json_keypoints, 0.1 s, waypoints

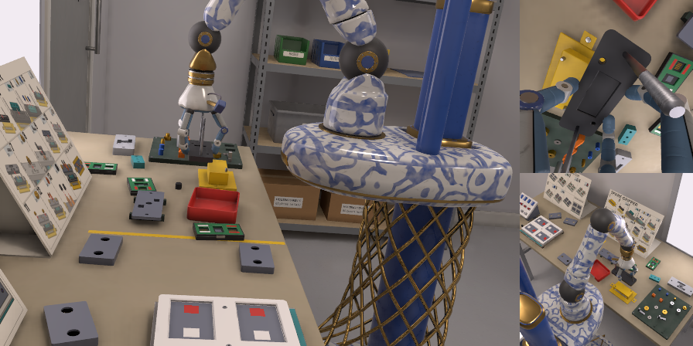R 424 -47 81, 0 1 -100, 100 -8 0, 59, tips 0 -46 147, 27 20 145, -27 20 145. Base. Camera 570 1261 426, -22 -93 -29, -97 20 12
{"arm": {"points": [423.2, -47.4, 201.2, 384.2, -43.6, 81.0, 463.2, -50.1, 81.3], "thumb": [0.0, -46.5, 146.9], "index": [26.7, 20.0, 145.2], "middle": [-26.7, 19.7, 145.1]}, "base": [0.0, 0.0, 0.000]}

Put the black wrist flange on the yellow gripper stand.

{"arm": {"points": [422.4, -58.1, 199.2, 391.0, -55.7, 79.1, 454.9, -60.4, 79.3], "thumb": [0.0, -28.0, 143.4], "index": [25.7, 6.9, 143.2], "middle": [-25.4, 8.1, 143.1]}, "base": [0.4, 0.0, 0.000]}
